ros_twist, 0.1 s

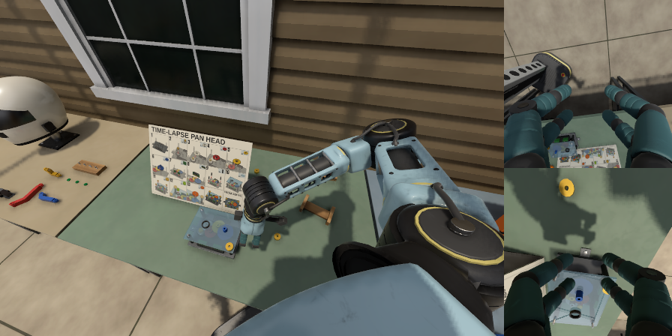R 324 -147 109, 7 10 -99, -82 57 0, 35, tips 19 -26 131, 19 25 131, -19 26 131, -19 -25 131. L 236 472 371, 0 0 -100, 82 57 0, 40, tips 19 28 131, 19 -28 131, -19 -28 131, -19 27 131. Base. Head -30 48. Camera 120 -39 675, 58 -33 -74, -50 -87 0

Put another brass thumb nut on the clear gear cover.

right_twist: {linear: {x: -0.059, y: -0.174, z: -0.059}, angular: {x: -0.01, y: 0.05, z: 1.48}}
right_gripper: {position: 0.034}
right_thumb: {thumb_x: 0.000, thumb_y: 0.000, thumb_z: 0.000}
right_index: {index_x: 0.000, index_y: 0.000, index_z: 0.000}
right_middle: {middle_x: 0.000, middle_y: 0.000, middle_z: 0.000}
right_ring: {ring_x: 0.000, ring_y: 0.000, ring_z: 0.000}
left_twist: {linear: {x: 0.000, y: 0.000, z: 0.000}, angular: {x: 0.00, y: 0.00, z: 0.00}}
left_gripper: {position: 0.040}
left_thumb: {thumb_x: 0.000, thumb_y: 0.000, thumb_z: 0.000}
left_index: {index_x: 0.000, index_y: 0.000, index_z: 0.000}
left_middle: {middle_x: 0.000, middle_y: 0.000, middle_z: 0.000}
left_ring: {ring_x: 0.000, ring_y: 0.000, ring_z: 0.000}
cmd_vel: {linear: {x: 0.000, y: 0.000}, angular: {z: 0.00}}
head: {pan: 0.00, tilt: 0.00}
